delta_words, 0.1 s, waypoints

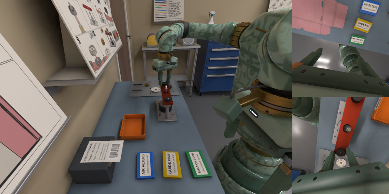R 80 310 635, 0 100 0, -89 0 -46, 36. L 183 246 168, 0 100 0, -1 0 100, 110. Base. Camera 434, -2 53 85, 100 4 0

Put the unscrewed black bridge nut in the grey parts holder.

R right 0 cw 17 L left 1 down 1 away 1 B500500500
